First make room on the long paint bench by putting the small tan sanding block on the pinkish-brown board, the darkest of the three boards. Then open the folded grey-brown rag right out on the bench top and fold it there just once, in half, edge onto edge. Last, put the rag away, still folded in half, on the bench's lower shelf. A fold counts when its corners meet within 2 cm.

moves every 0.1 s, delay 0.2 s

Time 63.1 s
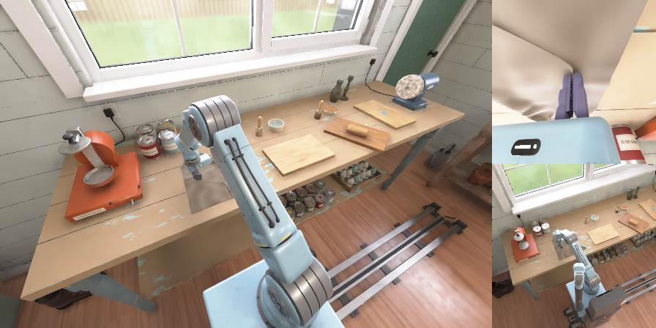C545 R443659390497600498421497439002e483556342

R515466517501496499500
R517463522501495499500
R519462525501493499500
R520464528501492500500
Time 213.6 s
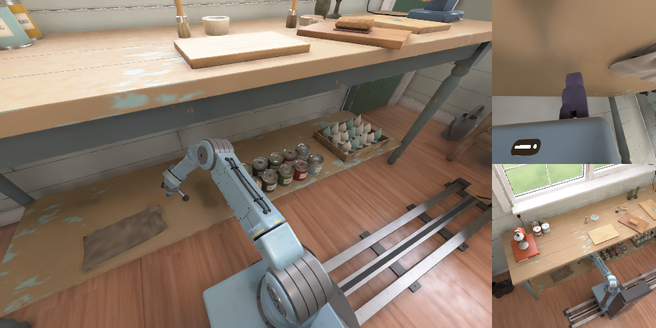C545 R398697394455588513474501403000e476598361

R493500497 B500492500
R491500496 B500489500
R489500495 B500487500
R488500494 B500486500
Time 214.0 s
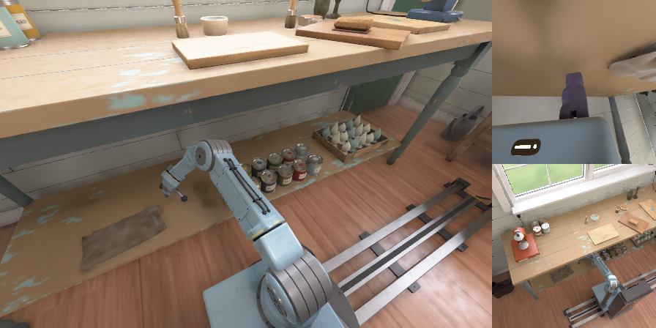C545 R396697393455588513474501403000e475599360

R487500494 B500486500
R486500493 B500485500
R486501493 B500485500
R487500494 B500486500
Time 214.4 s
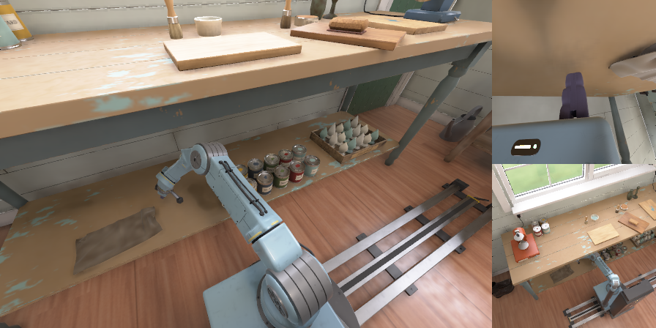C545 R391697391455588513474501403000e471600358

R488500494 B500487500
R490500496 B500488500
R492501496 B500490500
R493500497 B500493500
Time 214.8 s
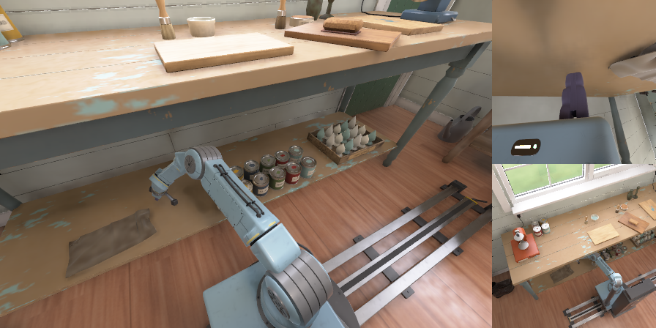C545 R385697388455588513474501403000e467602355

R496499498 B500496500
R498500499
hold
hold
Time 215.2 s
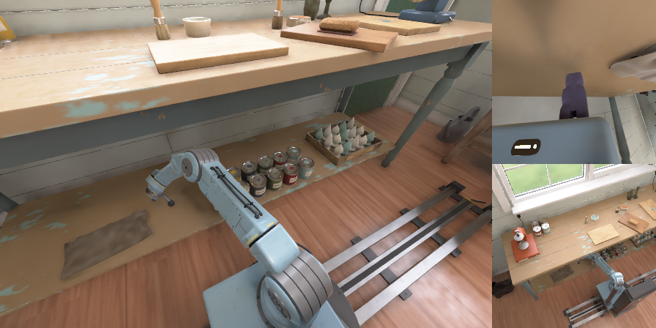C545 R382697387455588513474501403000e464603354

hold
R499498493500496499500
R499496485500491498500
R498494478499487498500
